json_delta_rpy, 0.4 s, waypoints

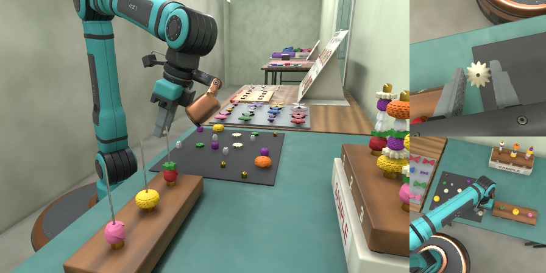R 385 -372 108, -37 6 -93, 16 99 0, 30. Camera 583 -982 301, -15 93 -32, 99 15 -4

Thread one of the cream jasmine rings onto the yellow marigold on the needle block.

{"arm": {"position": {"x": 6.0, "y": -100.5, "z": 54.7}, "rotation": {"roll": -0.1, "pitch": 0.2, "yaw": 0.0}, "grip": 0.25}}
